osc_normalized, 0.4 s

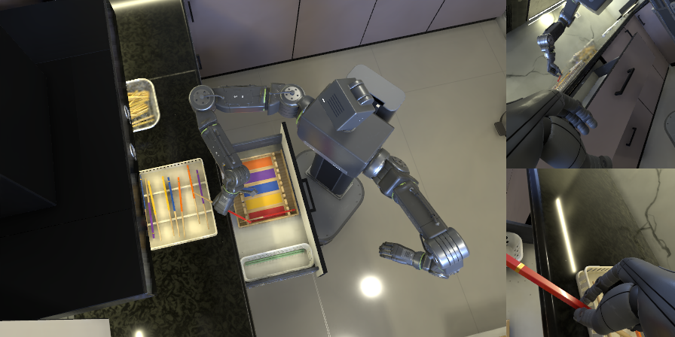R 481 -174 277, -5 -6 -100, 99 9 -5, 0, tips 16 32 104, 17 47 106, 4 29 64, -7 28 54, -17 30 50. L 199 388 223, 9 -33 -94, -24 91 -34, 36, tips 13 -15 105, 18 -63 105, 3 -64 106, -10 -64 102, -23 -66 92. Base. Camera 696 162 1847, -24 -22 -94, -64 76 -1

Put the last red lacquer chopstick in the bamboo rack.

[-0.409, 0.415, -0.135, -0.020, -0.045, 0.401, 1.00, 0.000, 0.000, 0.000, 0.000, 0.000, 0.000, 0.000, 0.000, 0.000, 0.000, 0.000, 0.000, 0.000, 0.000, 0.000, 0.000, 0.000, 0.000, 0.000, 0.000, 0.000, 0.10, 0.000, 0.000, 0.000, 0.000, 0.000, 0.000, 0.000, 0.000, 0.000, 0.000, 0.000, 0.000, 0.000, 0.000, 0.000, 0.000, 0.000, 0.000]
